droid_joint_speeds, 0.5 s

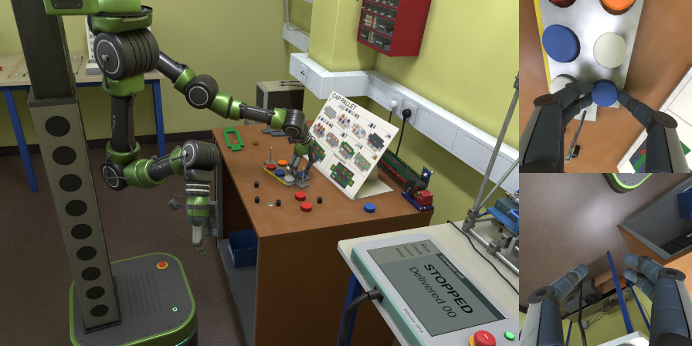R joints 56 -18 141 -30 -100 -120, 207 -467 116, 16 0 -99, 55 83 9, 50, tips 0 -34 146, 12 33 146, -12 33 146. L joints -31 48 34 -32 -57 -123, 693 -89 28, -3 -1 -100, 97 26 -3, 33, tips 0 25 145, 12 -25 147, -12 -25 147. Torso joints 559. Base. Camera -9 -1297 826, 34 79 -50, 93 -38 4

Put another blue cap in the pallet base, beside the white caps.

[0.00, 0.00, 0.00, 0.00, 0.00, 0.00, 0.60, 0.000, 0.000, 0.000, 0.000, 0.000, 0.000, 0.000, 0.000, 0.000, 0.01, -0.07, 0.31, 0.09, -0.20, -0.15, 0.64, 0.000, 0.016, 0.001, 0.000, -0.018, 0.001, 0.000, -0.016, 0.001, 0.000, 0.000, 0.000, 0.000]
